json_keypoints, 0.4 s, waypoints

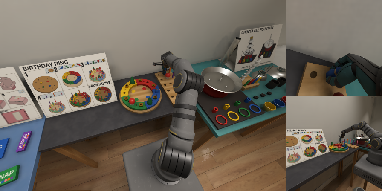R 631 -247 36, 0 0 -100, 82 -58 0, 19, tips 13 23 104, 17 55 105, 3 56 105. Base. Camera 12 134 617, 60 -20 -78, -32 -95 0
{"arm": {"points": [631.4, -247.1, 156.2, 615.1, -235.6, 36.2, 647.1, -258.3, 36.1], "thumb": [12.7, 23.3, 104.1], "index": [17.4, 54.6, 105.3], "middle": [3.4, 55.7, 105.1]}, "base": [0.0, 0.0, 0.000]}

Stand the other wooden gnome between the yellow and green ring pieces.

{"arm": {"points": [632.6, -245.2, 186.4, 622.2, -237.9, 66.4, 642.2, -252.1, 66.3], "thumb": [13.8, 36.4, 100.5], "index": [16.9, 47.0, 102.7], "middle": [3.7, 51.3, 103.7]}, "base": [0.0, -0.1, 0.000]}
